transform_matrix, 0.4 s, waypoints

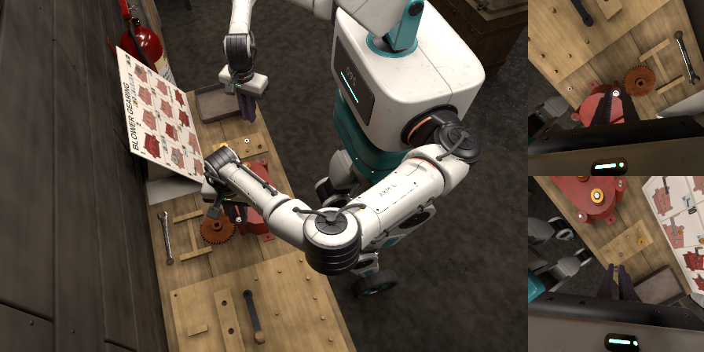R 357 -202 948, 0 0 -100, 75 -67 0, 12. L 469 102 915, 0 0 -100, 91 -40 0, 21. Base. Camera 459 559 1824, -8 -52 -85, -96 27 -7
right matrix: 0.667 0.745 -0.002 0.357 0.745 -0.667 0.004 -0.202 0.002 -0.004 -1.000 0.948; gripper: 0.012
left matrix: 0.404 0.915 -0.001 0.469 0.915 -0.404 0.003 0.102 0.002 -0.002 -1.000 0.915; gripper: 0.021
base: 0.000 0.000 0.000

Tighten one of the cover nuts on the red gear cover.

right gripper: 0.000
left matrix: 0.406 0.914 -0.001 0.469 0.914 -0.406 0.003 0.102 0.002 -0.002 -1.000 0.915; gripper: 0.000
